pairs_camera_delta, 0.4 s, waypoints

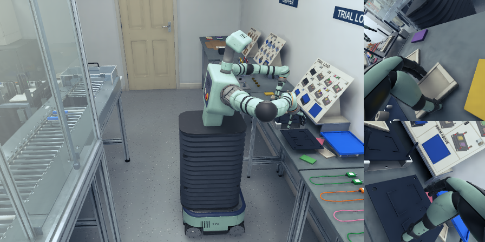R 626 24 1547, 2 88 47, 91 -21 36, 81, tips 13 -10 103, 18 89 104, 3 90 105. L 731 -184 2150, 2 89 46, 44 -42 80, 53, tips 13 -5 105, 18 -70 105, 3 -71 105. Base. Camera 877, -3 -88 -47

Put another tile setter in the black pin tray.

R: position x=+0 y=+0 z=+0 thumb thumb_x=+0 thumb_y=+0 thumb_z=+0 index index_x=+0 index_y=+0 index_z=+0 middle middle_x=+0 middle_y=+0 middle_z=+0 | L: position x=-10 y=-3 z=-33 rotation rx=+0.0 ry=-1.7 rz=-0.8 grip=-15 thumb thumb_x=+1 thumb_y=-18 thumb_z=-1 index index_x=+0 index_y=+11 index_z=-1 middle middle_x=+0 middle_y=+6 middle_z=-1 | base forward=+0 left=+0 turn_left=+0.0
